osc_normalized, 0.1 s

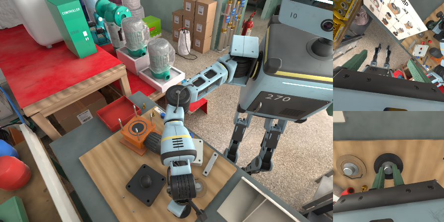R 600 -370 33, 0 0 -100, 95 -30 0, 21. L 432 -20 479, 0 0 -100, 0 -100 0, 110. Base. Camera 782 -348 772, -64 -22 -74, -28 96 -3

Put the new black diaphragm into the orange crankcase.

[-0.010, -0.015, 0.037, 0.000, 0.000, 0.000, 0.99, 0.000, 0.000, 0.000, 0.000, 0.000, 0.000, -1.00, 0.000, 0.000, 0.000]
